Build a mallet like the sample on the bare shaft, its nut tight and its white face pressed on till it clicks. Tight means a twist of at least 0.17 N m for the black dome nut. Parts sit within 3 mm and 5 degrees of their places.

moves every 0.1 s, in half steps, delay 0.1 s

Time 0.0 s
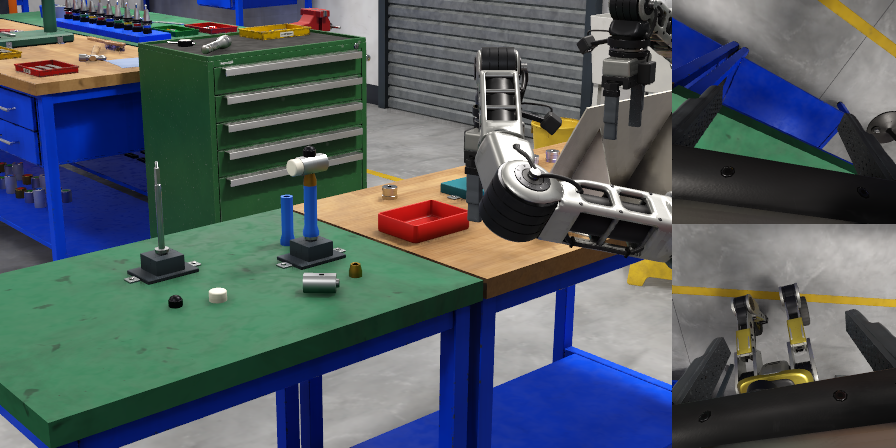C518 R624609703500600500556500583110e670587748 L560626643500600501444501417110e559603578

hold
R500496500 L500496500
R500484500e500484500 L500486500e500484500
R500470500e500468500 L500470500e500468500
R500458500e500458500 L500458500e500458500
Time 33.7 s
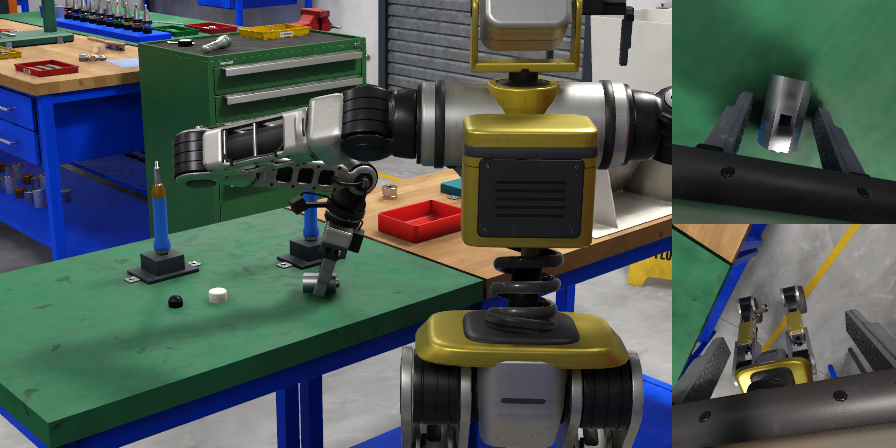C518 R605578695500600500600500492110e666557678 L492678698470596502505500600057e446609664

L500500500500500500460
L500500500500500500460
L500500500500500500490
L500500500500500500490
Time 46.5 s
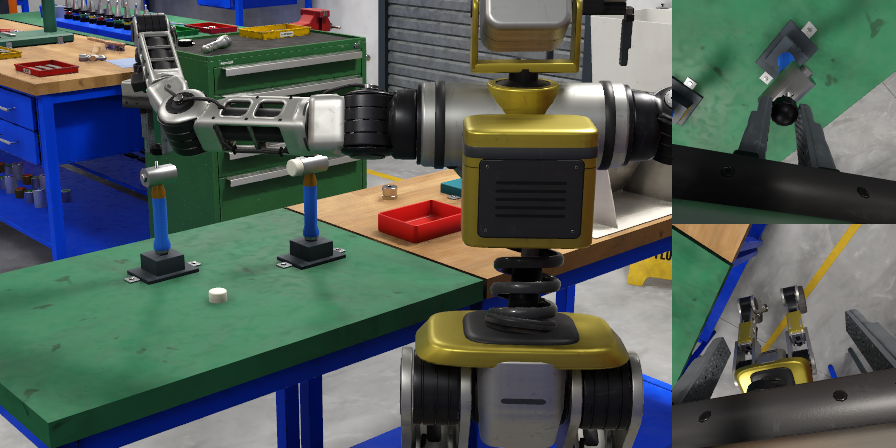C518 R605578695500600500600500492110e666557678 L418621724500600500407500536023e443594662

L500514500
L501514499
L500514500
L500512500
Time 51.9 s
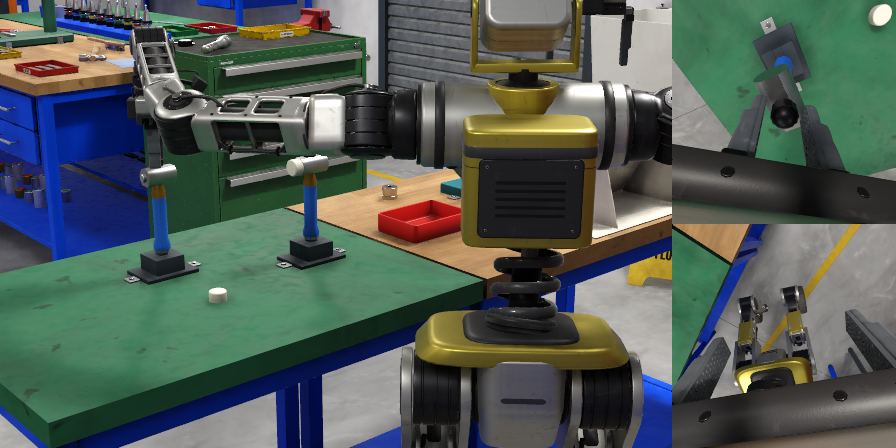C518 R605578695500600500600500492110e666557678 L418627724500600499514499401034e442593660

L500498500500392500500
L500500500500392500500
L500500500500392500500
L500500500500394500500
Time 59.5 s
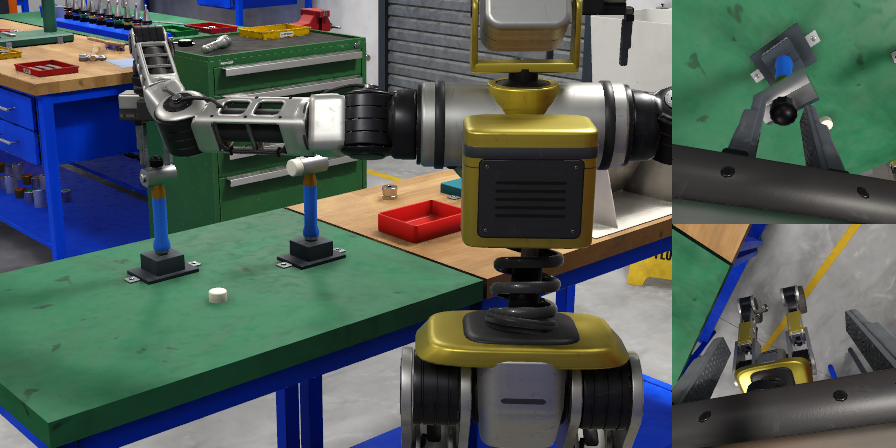C518 R605578695500600500600500492110e666557678 L418626724500600500600500498033e442594660

L500500500501394501500
L500500500500394500500
L500502500500392500500e499496499
L500500500500392500500
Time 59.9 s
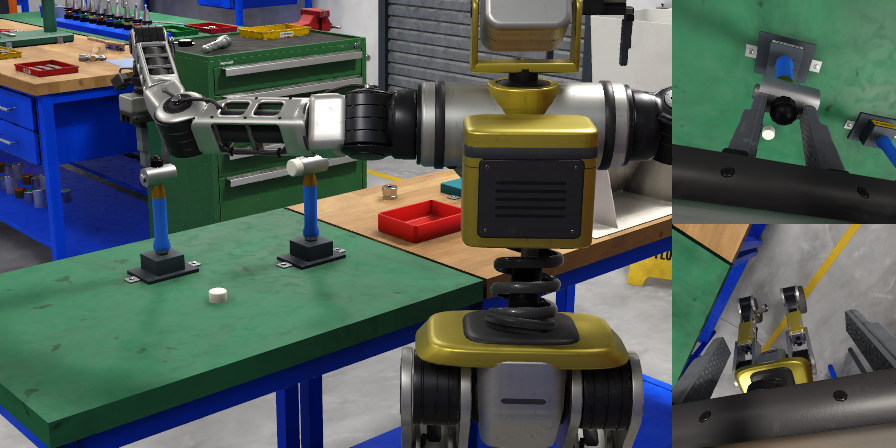C518 R605578695500600500600500492110e666557678 L418626724500600500571500571033e442594660

L500498500500392500500
L500500500500392500500
L500500500500394500500
L500500500500394500500
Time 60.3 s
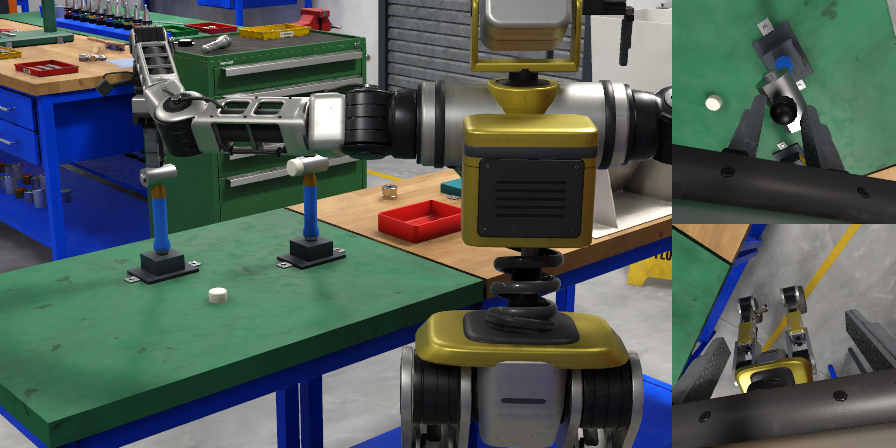C518 R605578695500600500600500492110e666557678 L418626724500600500498500600033e442594660

L500500500500392500500
L500500500500392500500
L500500500500394500500
L500502500500418500500
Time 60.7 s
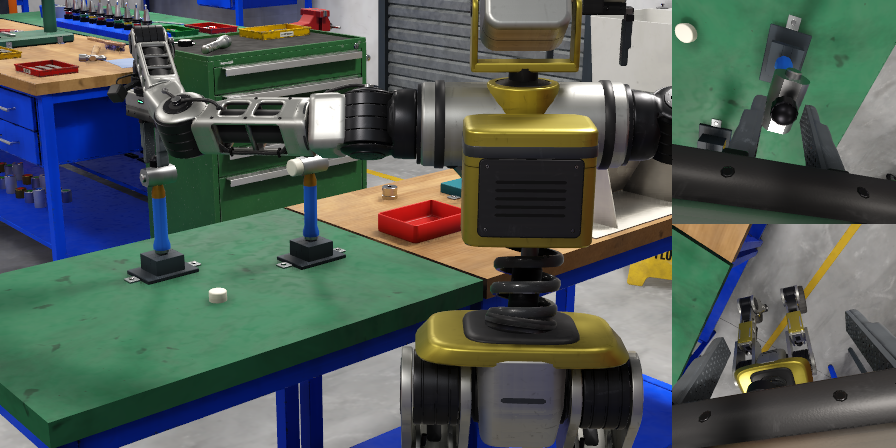C518 R605578695500600500600500492110e666557678 L418626724500600500426500568033e442595660

L500500500500460500500
hold
hold
L500500500500500500466
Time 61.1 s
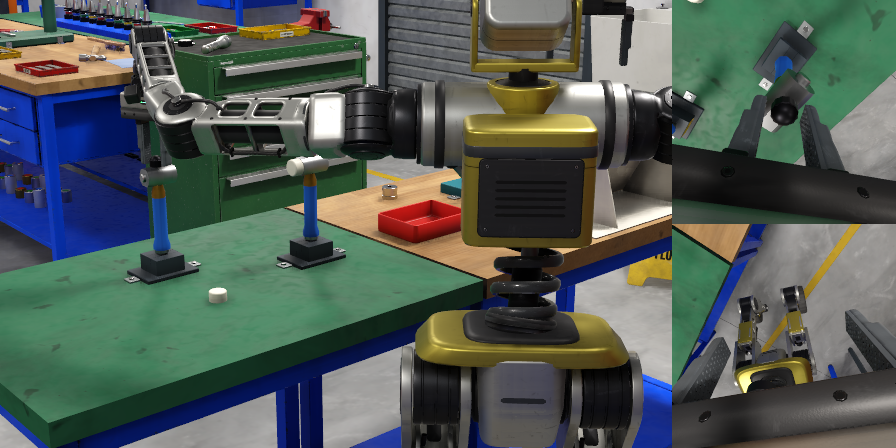C518 R605578695500600500600500492110e666557678 L418626724500600500411500545033e442595660

hold
hold
hold
L500500500500524500500
L500500500499566499500
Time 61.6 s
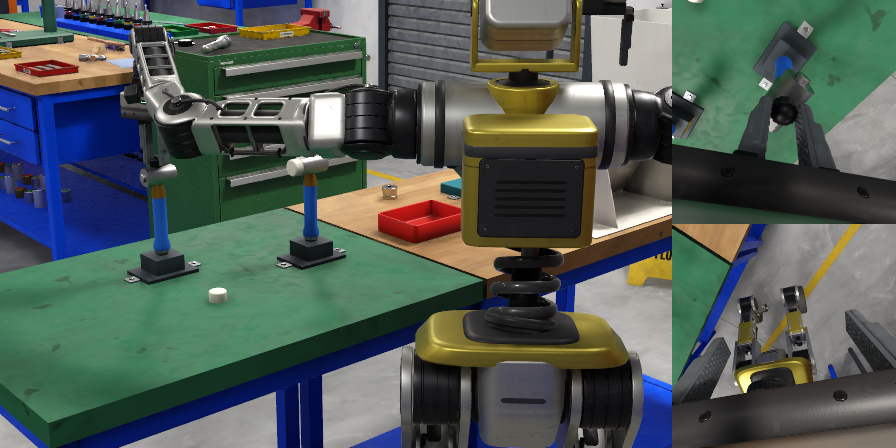C518 R605578695500600500600500492110e666557678 L418626724500600500411500545023e442595660

L500500500499596499500
L500500500500606500500
L501500499500608500500
L500500500500608500500
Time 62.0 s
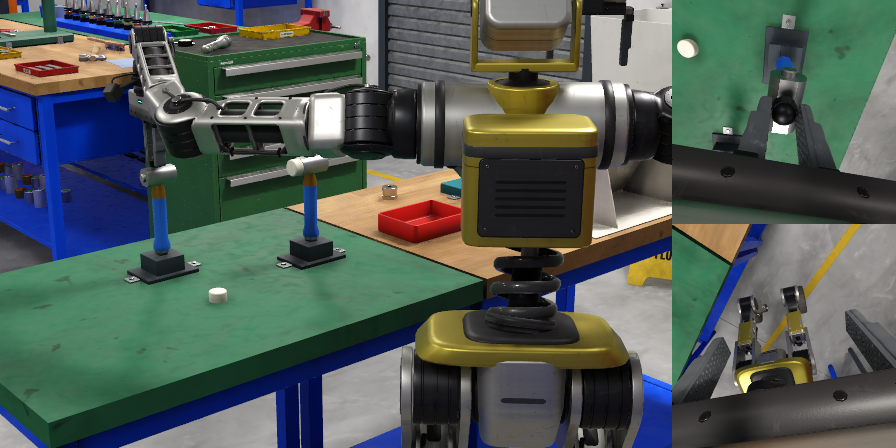C518 R605578695500600500600500492110e666557678 L418626724500600500454500589023e442594660

L500500500500608500500
L500500500500608500500
L500500500500608500500
L500500500500606500500
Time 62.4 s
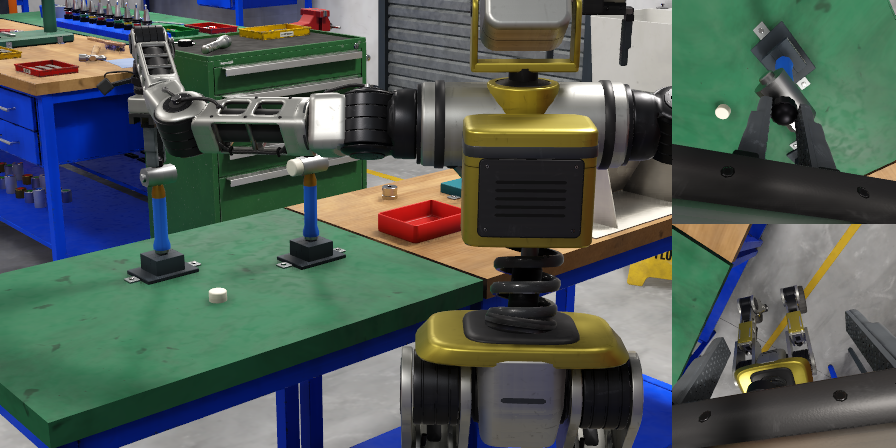C518 R605578695500600500600500492110e666557678 L418626724500600500523500597023e442594660

L500500500500606500500
L500500500500608500500
L500500500500608500500
L500500500500608500500
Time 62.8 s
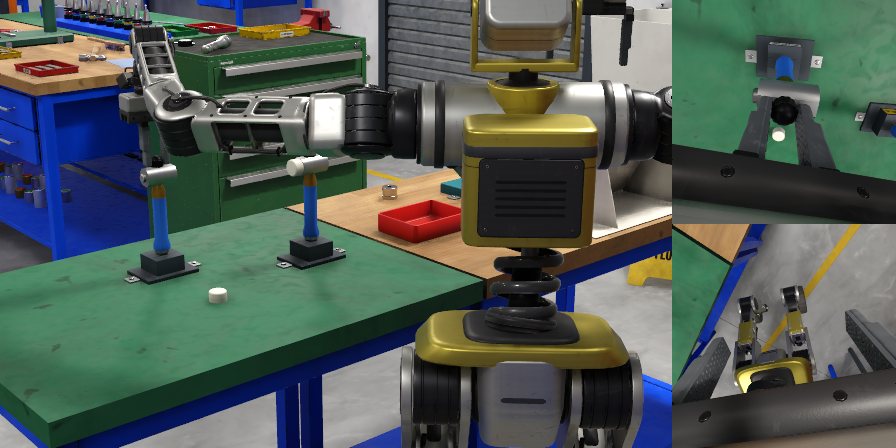C518 R605578695500600500600500492110e666557678 L418626724500600500591500542023e442594660

L500500500500608500500
L500500500500606500500
L500500500500606500500
L500500500500608500500
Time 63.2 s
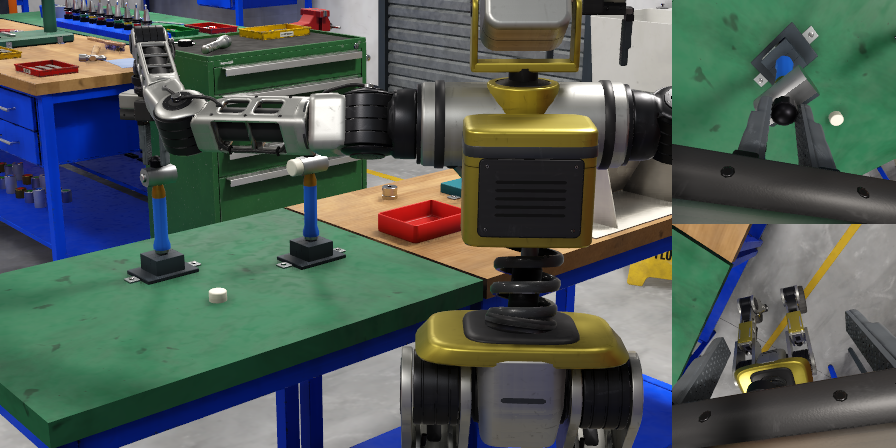C518 R605578695500600500600500492110e666557678 L418626724500600500593500464023e442593660

L500500500499608499500
L500500500499608499500
L500500500500608500500
L500500500500608500500
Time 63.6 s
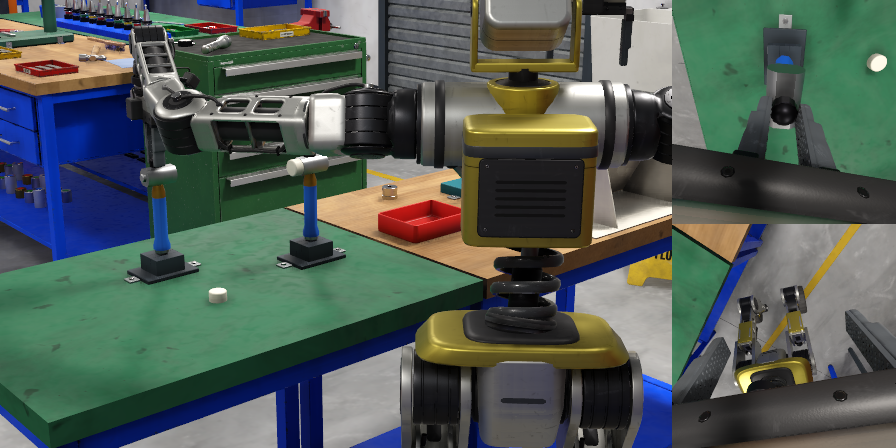C518 R605578695500600500600500492110e666557678 L418626724500600500539500408023e442593660

L500500500500606500500
L500500500500606500500
L500500500500608500500
L500500500499608499500
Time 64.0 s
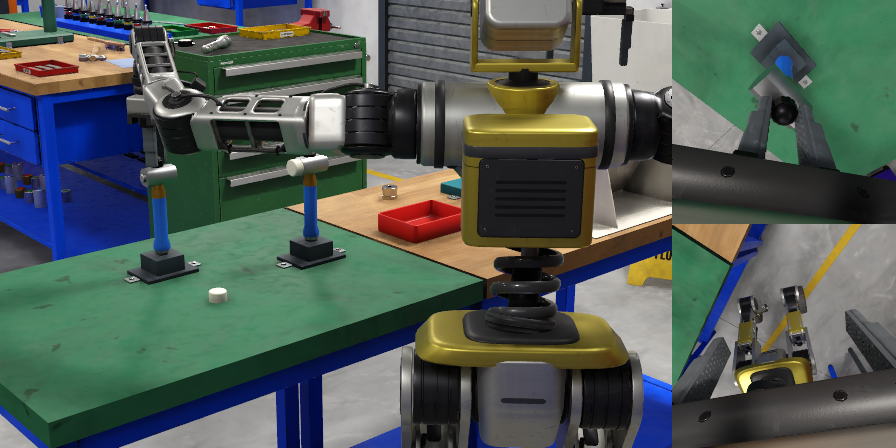C518 R605578695500600500600500492110e666557678 L418626724500600500461500408023e442593659

L500500500499584499500
L500500500500540500500
L500500500500510500500
hold
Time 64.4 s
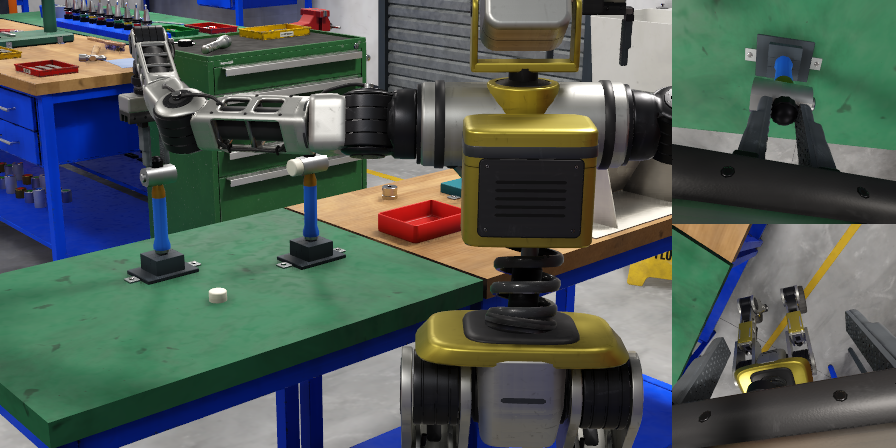C518 R605578695500600500600500492110e666557678 L418626724500600500417500445023e442593660

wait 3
L500502500
hold
hold
L500502500500500500514
L500502500500500500510
hold
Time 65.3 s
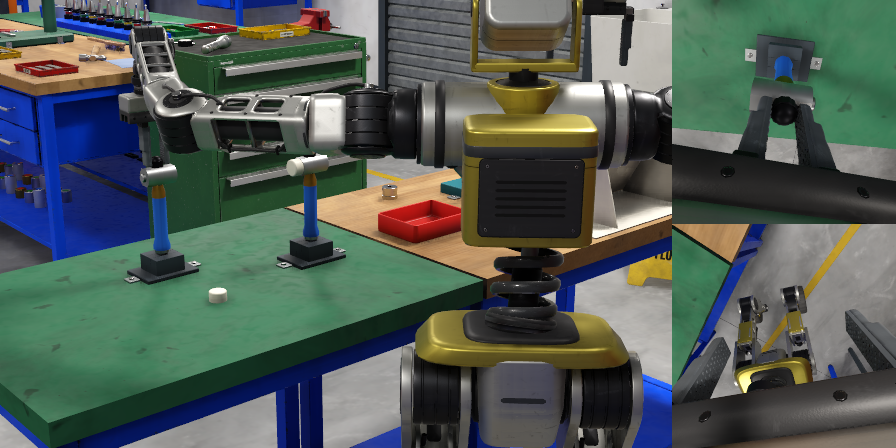C518 R605578695500600500600500492110e666557678 L418626724500600500416500445035e442593660

hold
L500500500500476500500
L500500500500434500500
L500500500500404500500
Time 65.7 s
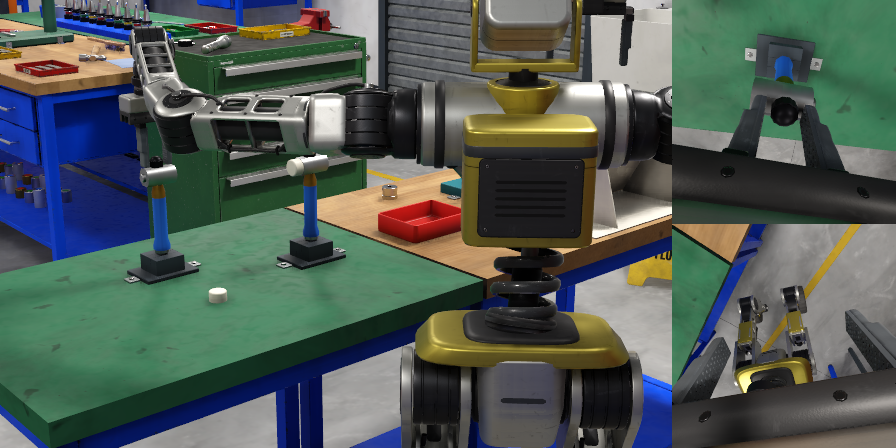C518 R605578695500600500600500492110e666557678 L418627724500600500420500439033e442593660

L500500500500394500500
L500500500500392500500
L500500500500392500500
L500500500500392500500
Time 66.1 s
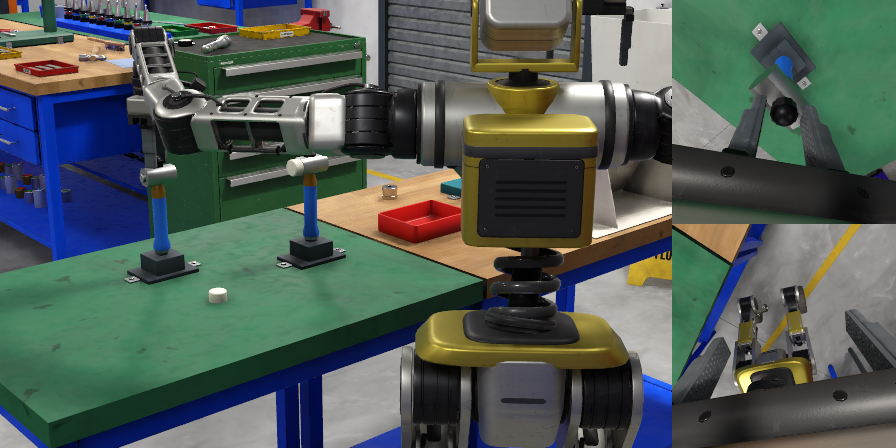C518 R605578695500600500600500492110e666557678 L418627724500600500484500401033e442593660

L500500500500392500500
L501500501500394500500
L501500501500394500500
L500500500499392501500
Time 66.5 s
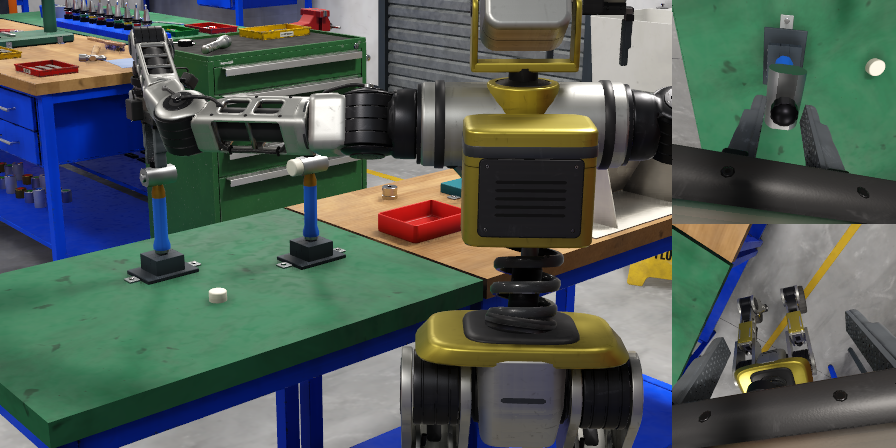C518 R605578695500600500600500492110e666557678 L418626724500600500560500420033e442594660

L500500500499392501500
L500500500500394500500
L500500500501394501500
L500500500501392501500
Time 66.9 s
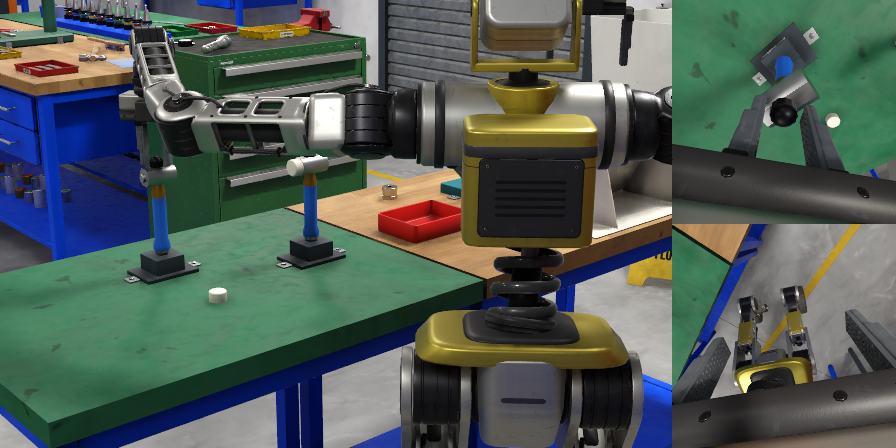C518 R605578695500600500600500492110e666557678 L418627724500600500598500478033e442594660

L500500500500392500500e499496499
L500500500500392500500
L500500500500392500500
L500500500500394500500
